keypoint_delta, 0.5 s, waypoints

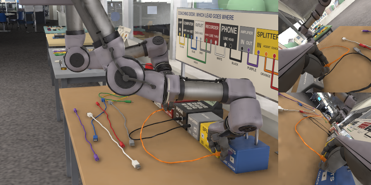R 243 447 970, 11 96 27, -32 -22 92, 26, tips 15 26 125, 22 67 126, 5 67 126, -11 40 66, -27 38 59. L 101 381 1224, 6 98 -21, -23 22 95, 6, tips 15 -36 124, 21 -58 125, 5 -57 125, -12 -43 56, -28 -40 51. Base. Camera 1291, 0 26 97, 100 0 0

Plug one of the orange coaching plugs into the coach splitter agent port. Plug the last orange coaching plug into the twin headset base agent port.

R453449478500502497497500505t500499500i500501500m500501500r500500500l500500500 L514499496508499495513502510t503479491i499513495m500510495r500500500l500501500 B500500500
